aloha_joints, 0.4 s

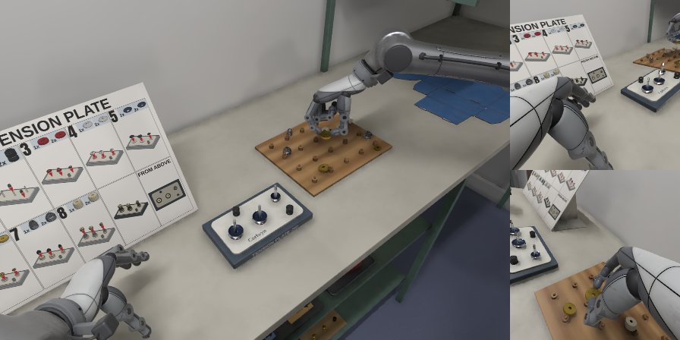R joints 27 82 -24 111 98 -56 7, 579 -398 98, -14 24 -96, 88 47 -1, 9, tips 17 34 122, 19 69 124, 7 48 69, -11 45 62. L joints 62 75 -72 117 -106 26 -134, 532 126 78, -6 -45 -89, -91 40 -14, 104, tips 9 10 133, 25 -112 135, 6 -113 135, -11 -113 131. Torso joints 680. Base. Camera 189 160 601, 56 -47 -68, -67 -74 -4
[1.085, 1.305, -1.250, 2.043, -1.850, 0.457, -2.336, 1.00, 0.009, 0.010, 0.133, 0.025, -0.112, 0.135, 0.006, -0.113, 0.135, -0.011, -0.113, 0.131, 0.476, 1.433, -0.415, 1.943, 1.709, -0.985, 0.115, 0.08, 0.017, 0.034, 0.122, 0.019, 0.069, 0.124, 0.007, 0.048, 0.069, -0.011, 0.045, 0.062, 0.680, 0.000, 0.000, 0.000]

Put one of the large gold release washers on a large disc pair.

[1.085, 1.305, -1.250, 2.044, -1.851, 0.457, -2.336, 1.00, 0.009, 0.010, 0.133, 0.025, -0.112, 0.135, 0.006, -0.113, 0.135, -0.011, -0.113, 0.131, 0.510, 1.396, -0.450, 2.034, 1.622, -0.979, 0.239, 0.00, 0.017, 0.038, 0.121, 0.019, 0.065, 0.122, 0.007, 0.048, 0.069, -0.011, 0.045, 0.062, 0.680, 0.000, 0.000, 0.000]
